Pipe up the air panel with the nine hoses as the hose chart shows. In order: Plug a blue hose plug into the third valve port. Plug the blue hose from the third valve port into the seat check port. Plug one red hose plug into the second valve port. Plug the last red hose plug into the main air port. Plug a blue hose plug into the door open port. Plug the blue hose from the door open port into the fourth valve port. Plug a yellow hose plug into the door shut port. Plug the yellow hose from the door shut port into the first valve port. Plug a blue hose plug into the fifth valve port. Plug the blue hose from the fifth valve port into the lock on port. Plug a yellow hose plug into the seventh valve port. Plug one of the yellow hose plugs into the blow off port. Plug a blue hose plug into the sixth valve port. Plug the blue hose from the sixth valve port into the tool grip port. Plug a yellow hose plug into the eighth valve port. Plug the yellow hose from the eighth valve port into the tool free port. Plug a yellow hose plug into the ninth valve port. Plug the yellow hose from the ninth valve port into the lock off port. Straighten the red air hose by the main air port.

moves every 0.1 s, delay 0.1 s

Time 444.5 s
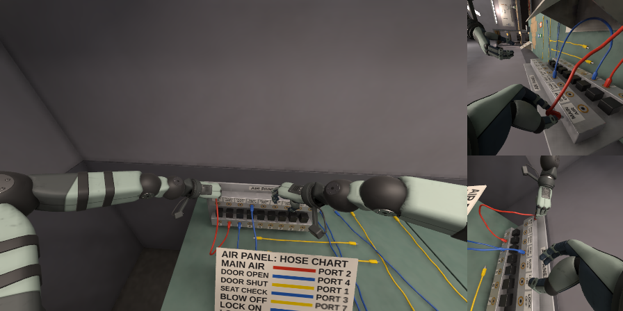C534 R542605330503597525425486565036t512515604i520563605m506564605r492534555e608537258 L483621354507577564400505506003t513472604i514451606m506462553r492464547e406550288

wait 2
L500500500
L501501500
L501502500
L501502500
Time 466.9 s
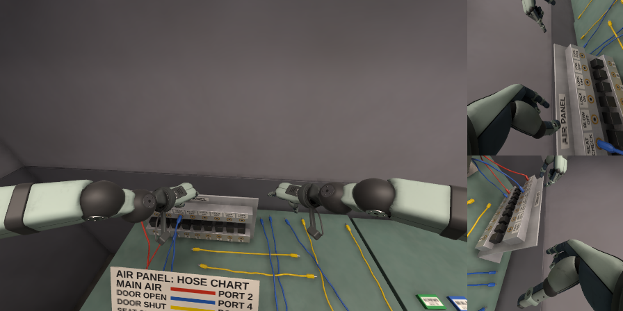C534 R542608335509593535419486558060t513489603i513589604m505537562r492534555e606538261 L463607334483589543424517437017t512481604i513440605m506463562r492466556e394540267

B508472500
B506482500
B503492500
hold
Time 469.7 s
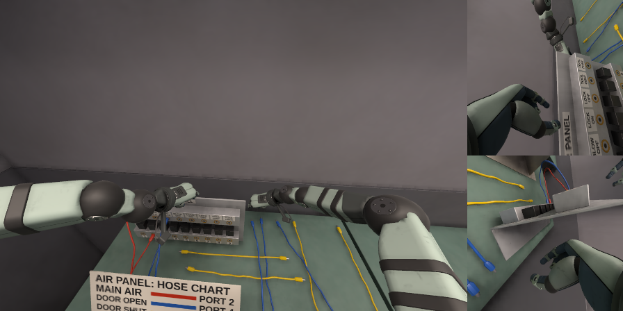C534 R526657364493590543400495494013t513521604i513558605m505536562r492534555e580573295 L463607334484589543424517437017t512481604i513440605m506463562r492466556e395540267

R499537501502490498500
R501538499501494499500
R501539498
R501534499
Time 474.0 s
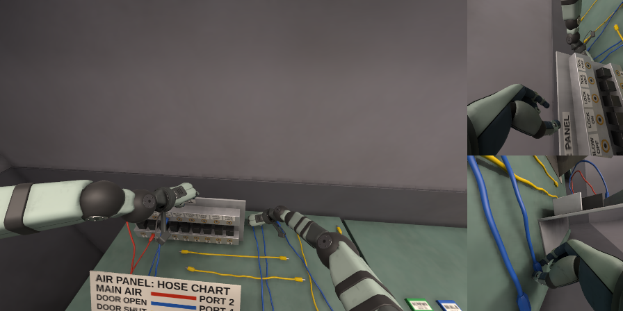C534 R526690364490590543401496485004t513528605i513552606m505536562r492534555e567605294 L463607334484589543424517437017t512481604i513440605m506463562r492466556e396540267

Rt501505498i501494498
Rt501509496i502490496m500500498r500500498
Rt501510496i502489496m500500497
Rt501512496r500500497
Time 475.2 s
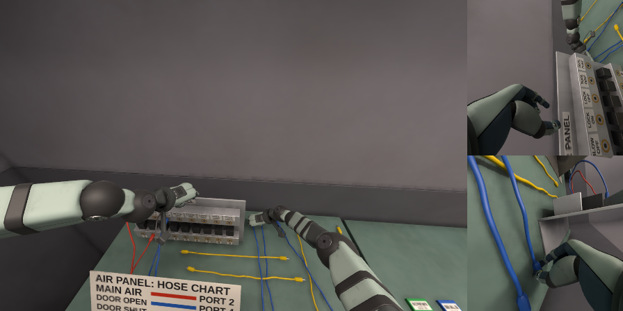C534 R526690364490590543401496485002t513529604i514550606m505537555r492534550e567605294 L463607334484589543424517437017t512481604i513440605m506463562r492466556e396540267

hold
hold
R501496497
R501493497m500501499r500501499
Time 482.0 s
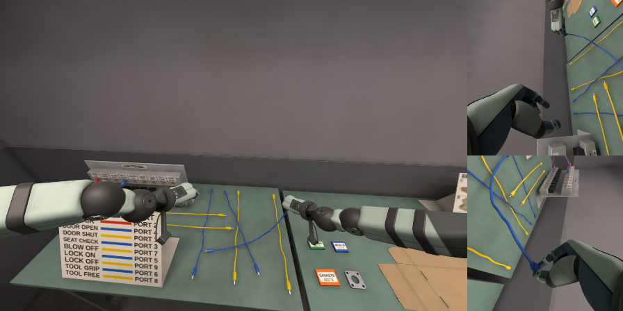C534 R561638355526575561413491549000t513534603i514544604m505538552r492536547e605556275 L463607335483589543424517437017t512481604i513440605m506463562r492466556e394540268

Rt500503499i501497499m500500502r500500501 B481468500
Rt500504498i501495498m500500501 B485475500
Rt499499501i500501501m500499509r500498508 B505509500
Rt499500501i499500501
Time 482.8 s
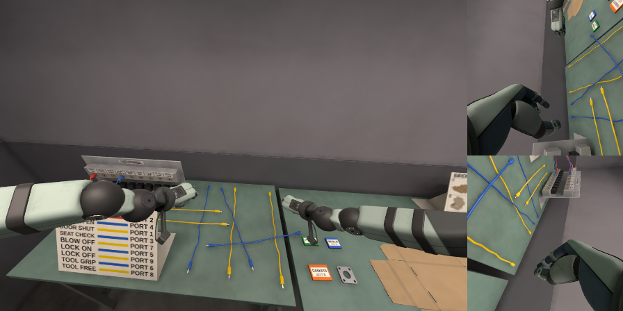C535 R563638353527575560413492549000t512534604i514545606m505537562r492534555e611556272 L464607333485589543425517437017t512481604i513440605m506463562r492466556e399539265

Rt501510496i502490496m500500497r500500497
Rt501509497
Rt501509497m500500497
Rm500500497r500500498
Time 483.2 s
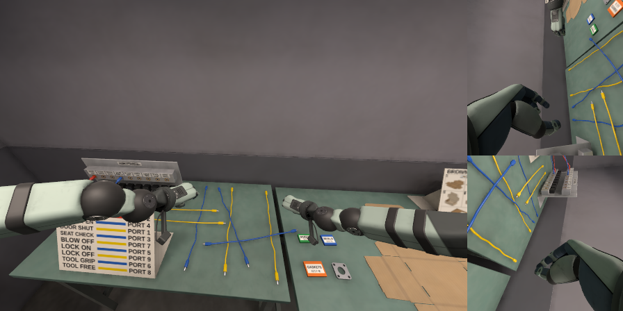C534 R561639355526575561413491549000t512535604i515543605m505537559r492534552e606556275 L463607335483589543424517437017t512481604i513440605m506463562r492466556e395540268

Ri501492497r500500498
Rm500500497r500500498 L503497495
R504499496r500500498
Rm500500498r500500498
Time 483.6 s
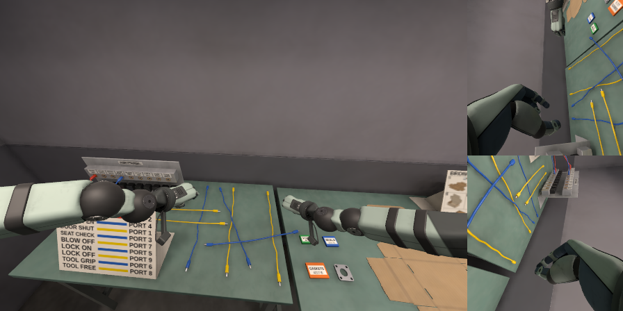C534 R561638354527575561413491549000t512536604i514544605m506537556r492534551e607556275 L463607334484589543424517437017t512481604i513440605m506463562r492466556e396540267

Rm500500498r500501498
R498499500500501500500m500500498r500501498 L499501501500499500500t500499500i500501500
R497498500499502501500m500501498 L501503500499498499500t500495500i500503500
R497497499498504502500r500501499 L504506500499495499500t500499500i500499500
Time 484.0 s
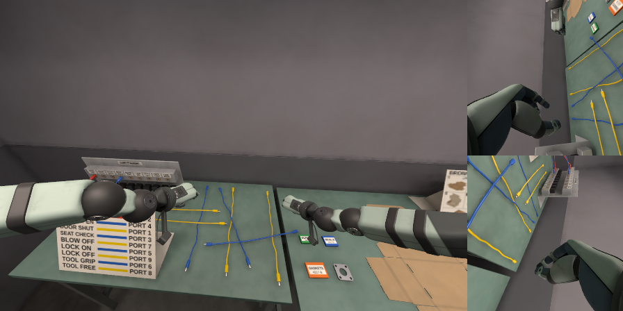C534 R561638354527575560414491550000t512536604i514544605m506537554r492535548e607556274 L463607334483589543425517436016t513481604i513441605m506463562r492466556e396539267

R497498499498506504500r500501499 L506511501498492498500t500498500i500501500
R496499499497508505500 L507517502497490497500t500502500
R494501499496511505500 L508523503496488497500i500501500
R492501499495512506500 L509528503496487496500
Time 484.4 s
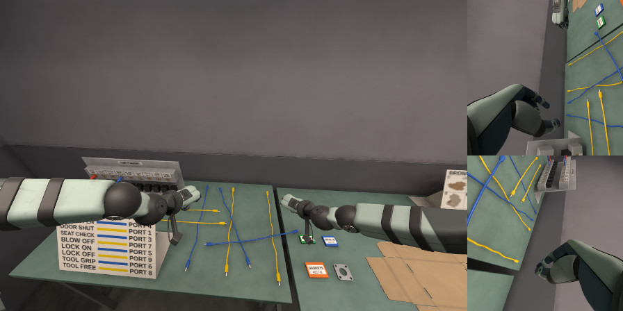C534 R559638354529580553421488560000t512536604i514544605m506538553r492536547e604555277 L466615336481591536436516425014t512479604i513442605m506463562r492466556e405535276

R492501499495512506500 L508531504496486496500
R492501499495512506500 L508532504496485496500
R492501499495513506500 L507532503496485496500
R492501499495513507500 L507533503496485496500
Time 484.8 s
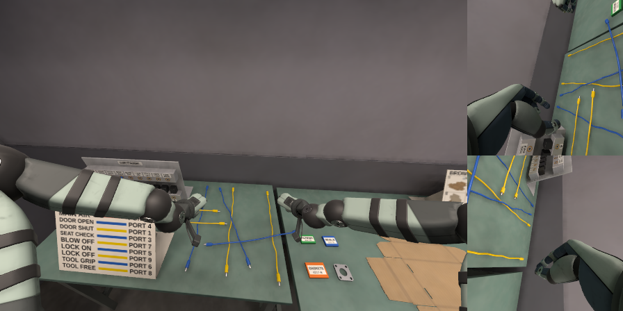C534 R555639354530586541434487574000t512536604i514544605m506538553r492536547e599553280 L469628337480594526454514412015t512480604i513442605m506463562r492466556e421536289

R492501499496513507500 L506535503496485496500e533520528
R492501499495512506500 L505536502496486496500
R492501500495512506500 L503536502496486496500
R492501500495513507500 L502536502496485496500
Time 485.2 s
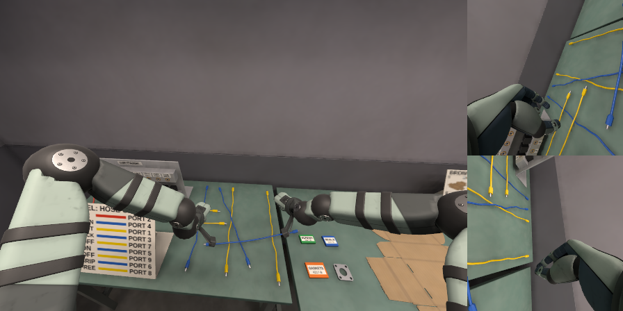C534 R553640353528591531448487585000t512536604i514544605m506538553r492536547e595553283 L471642338481597517472511405015t512480604i513442605m506463562r492466556e431542297

R492501499495513507500 L502537501496485496500
R492500499495512506500 L503537500496486496500
R492500499495512506500e490505508 L501538500496486496500
R492501499495512506500 L500540500496488497500
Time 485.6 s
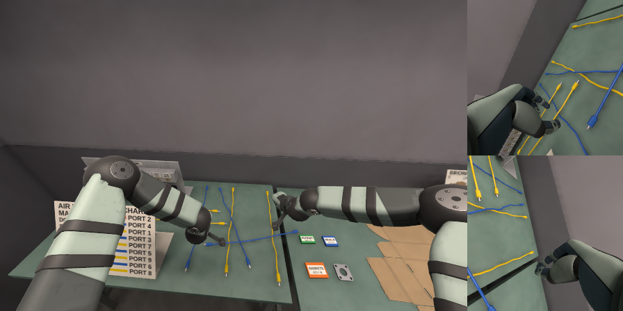C534 R549641353523595519466490593000t512536604i514544605m506538553r492536547e590553286 L472658339484599507493506400015t512480604i513442605m506463562r492466556e441554305

R493501499495513506500 L500541499498493498500
R492501499496512506500 L500540499
R493500498496510505500 L499536499e505533505
R495501498497508504500 L499530499
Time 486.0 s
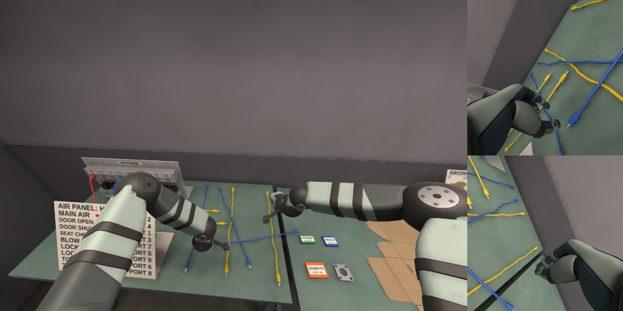C534 R546642353517598509484494598000t512536604i514544605m506538553r492536547e586555288 L473675339486599503503503400015t512480604i513442605m506463562r492466556e446568309

R497500499498506503500 L500523498
R498500499498504502500 L501515498
hold
L500501499
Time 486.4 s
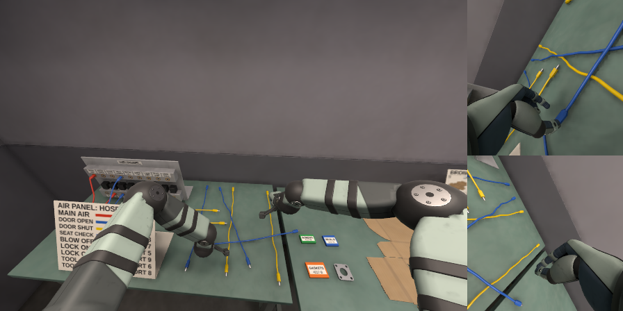C534 R545642352514599504492497600000t512536604i514544605m506538553r492536547e584555290 L473684339486599503502504400015t512480604i513442605m506463562r492466556e448576310

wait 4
R500499498
R501499498
hold
hold
hold
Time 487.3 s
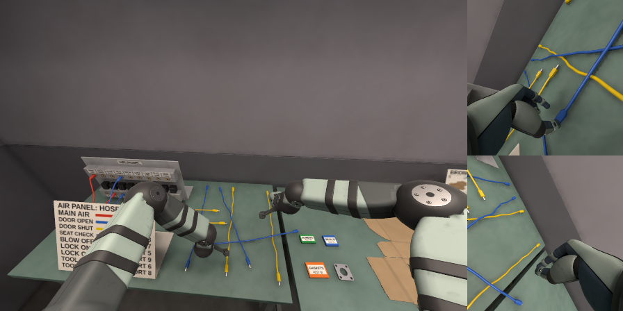C534 R545641352514599504492497600000t512536604i514544605m506538553r492536547e584555289 L473683339486599503502504400015t512480604i513442605m506463562r492466556e448576310

hold
L500500499
L500501498
L500503498
L500504498499500500500
L500504497
L500504497
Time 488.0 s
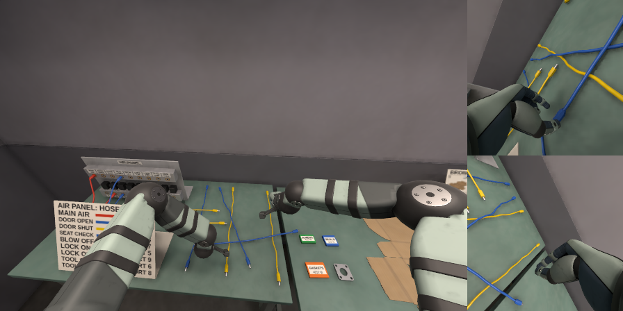C534 R545641352514599504492497600000t512536604i514544605m506538553r492536547e584555289 L473685339486599503502503400015t512480604i513442605m506463562r492466556e448577310

L500505498
L500505499499500501500
L500505499
L500505498
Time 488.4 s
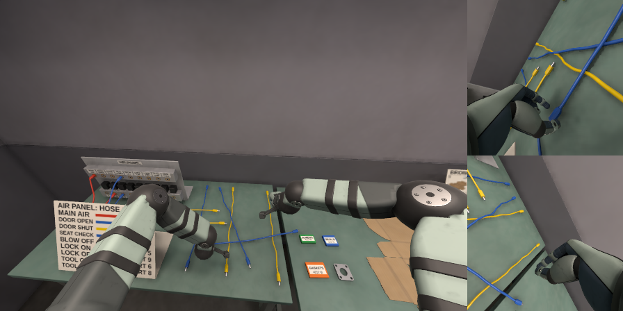C534 R545641352514599504492497600000t512536604i514544605m506538553r492536547e584555289 L473687338486599501502502400015t512480604i513442605m506463562r492466556e449579310

L500505498
L500504499
L500504500
L500503499
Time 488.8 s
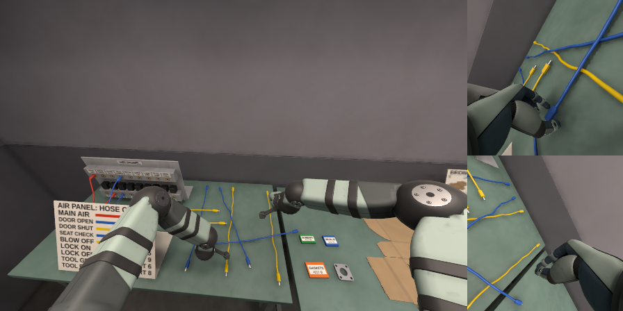C534 R545641352514599504492497600000t512536604i514544605m506538553r492536547e584555289 L473689338485599501502502400015t512480604i513442605m506463562r492466556e449581310

L500499498
Lt501499500
hold
hold
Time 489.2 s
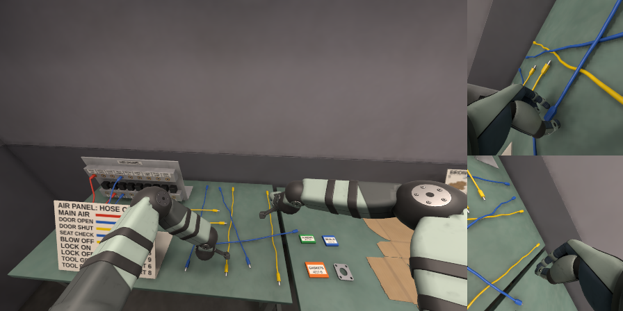C534 R545642352514599504492497600000t512536604i514544605m506538553r492536547e584555290 L473689338485599501502501400015t512480604i513442605m506463562r492466556e450581310

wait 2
L500500499t500498500
L500501499t500496500i499504500
hold
L500501499t501495500i500504500
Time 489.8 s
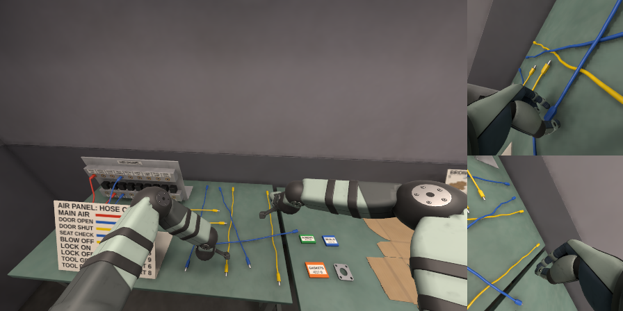C534 R545641352514599504492497600000t512536604i514544605m506538553r492536547e584555290 L473690338485599501502502400014t512479604i513443605m506463562r492466556e450581310

Lt501495500i501504500
Lt501495500i501504500
Lt501494500i500504500
Lt501493499i500504500
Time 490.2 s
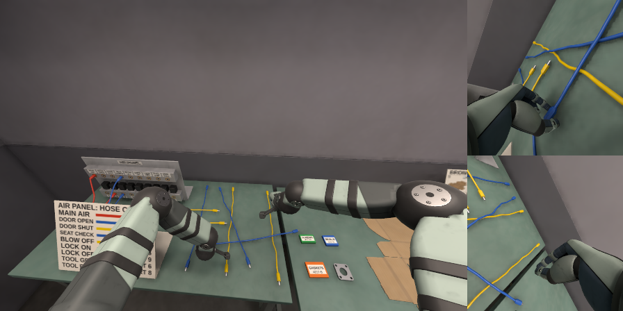C534 R545641353514599504492497600000t512536604i514544605m506538553r492536547e584555290 L473689338485599501502501400010t512478605i513447605m506463562r492466556e450581310

Lt501492499i500504500
Lt501492499i500504500
Lt501498500i500501500
Lt502494498i501505498r500500499
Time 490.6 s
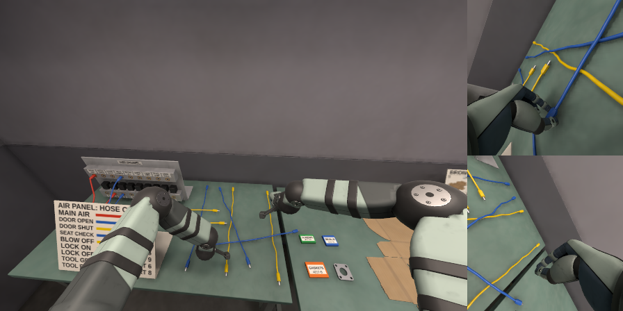C534 R545642353514599504492497600000t512536604i514544605m506538553r492536547e584555290 L473689338485599501502501400005t511474605i513450606m506463562r492466556e450581310

Lt502490497i502509497m500500498r500500497
Lt502487496i502510496m500500497
L499500499
Lm500500497r500500498
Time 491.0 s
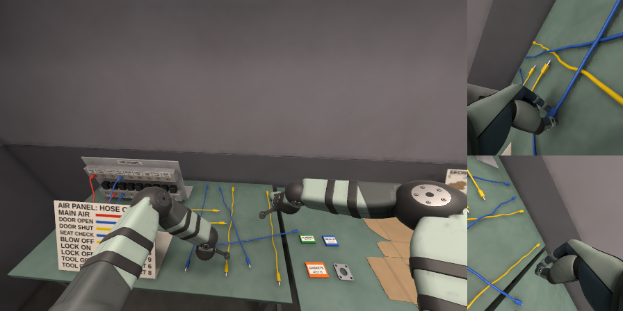C534 R545641353514599504492497600000t512536604i514544605m506538553r492536547e584555290 L473690338485599501502501400003t512474605i514452605m506463560r492466553e450581310

Lm500500497r500500498
Lr500500498
hold
Lt502492498i501506498m500500497r500500498
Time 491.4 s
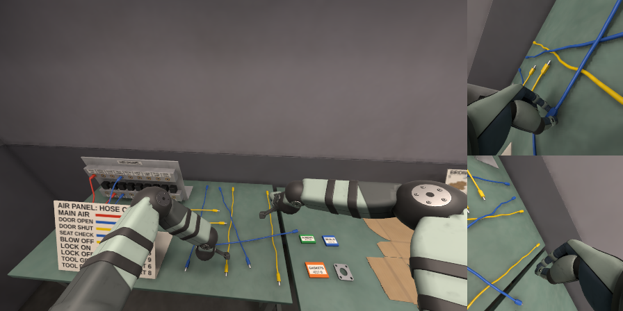C534 R545641352514599504492497600000t512536604i514544605m506538553r492536547e584555290 L473689338485599501502502400003t512473604i514452605m506463557r492466551e450581310

Lt502495499i500503499
Li500504499m500500499r500499499
Lt502494499
Lt502492498i501507498
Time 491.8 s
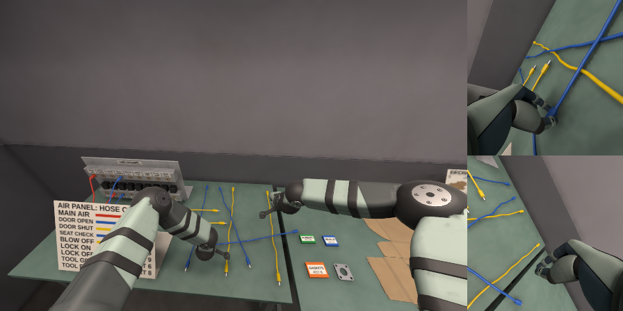C534 R545641352514599504492497600000t512536604i514544605m506538553r492536547e584555290 L473689338485599501502502400004t512473604i513450605m506463555r492465549e450581310

Li501508498r500499499
L500499499t502491497i502509497m500499499
Lt502489497i502510497r500499498
Lt501491498i501509497m500499498
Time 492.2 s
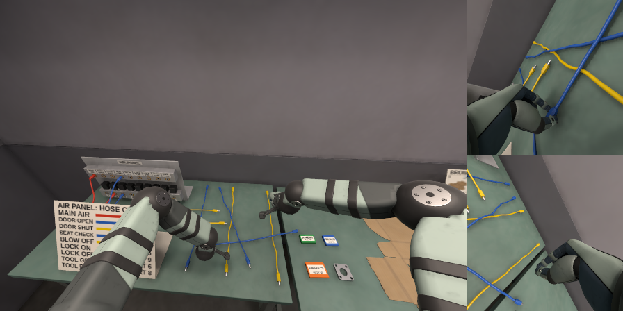C534 R545641352514599504492497600000t512536604i514544605m506538553r492536547e584555289 L473689338485599501502501400003t512473604i514451605m506462554r492464548e450581310

Lt501494499i500506498m500500499
L500498499t501495499i500505499m500500501r500500501
Lm500501502r500501502
hold
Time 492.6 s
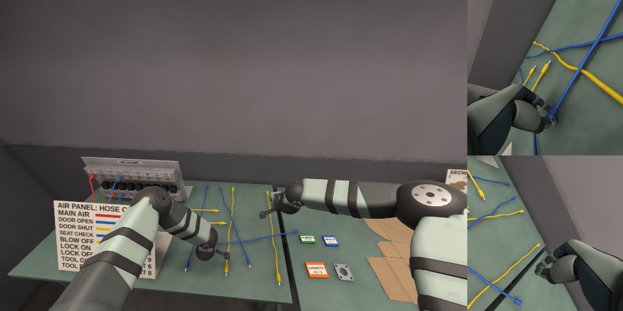C534 R545641352514599504492497600000t512536604i514544605m506538553r492536547e584555289 L473689338485599501502502400004t512473605i513451606m506462554r492464548e450581310

Li501505498m500500502
hold
L500498499
L500497499
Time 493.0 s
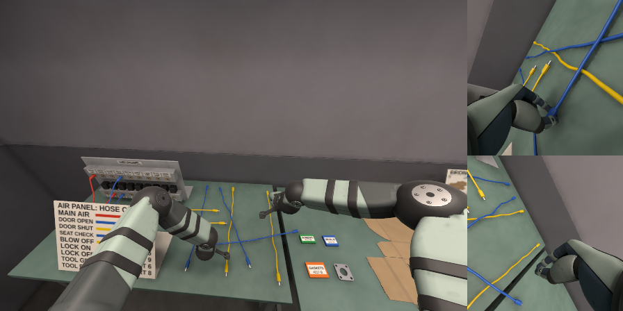C534 R545641352514599504492497600000t512536604i514544605m506538553r492536547e584555289 L473689338485599501502502400004t512473605i514451605m506463556r492465549e450581310

L500496499
L500496499
L500496499
L499496499
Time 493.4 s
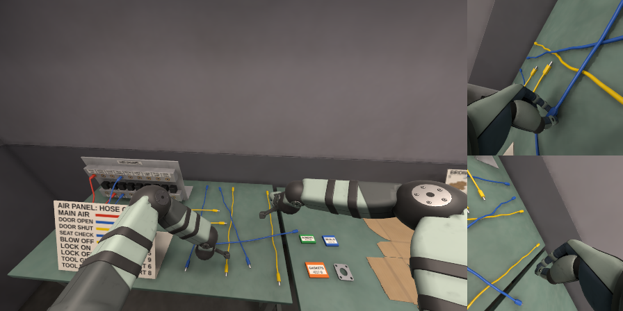C534 R545641352514599504492497600000t512536604i514544605m506538553r492536547e584555289 L473688338485599501502502400004t512473605i514451605m506463556r492465549e449580310

L499496499
L500497499
hold
hold
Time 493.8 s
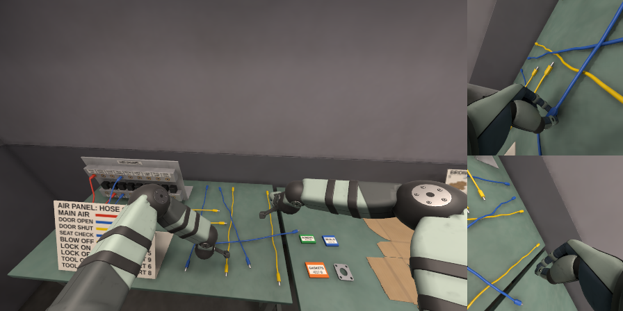C534 R545641352514599504492497600000t512536604i514544605m506538553r492536547e584555289 L473687338485599501502502400004t513473605i514451605m506463556r492465549e449579310

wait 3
L499497498
hold
L499497499
hold
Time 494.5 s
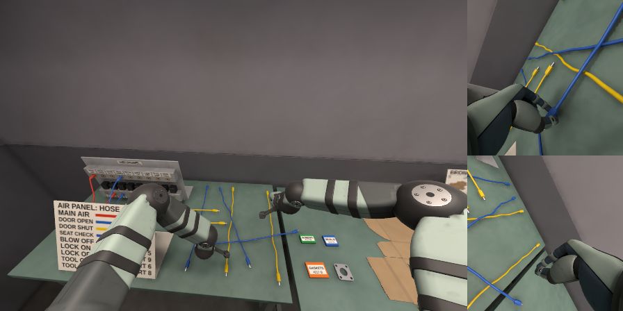C534 R545641352514599504492497600000t512536604i514544605m506538553r492536547e584555289 L473686338485599501502502400004t513473605i514451605m506463556r492465549e449578310

hold
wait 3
Lt499495498r500500501
hold
hold
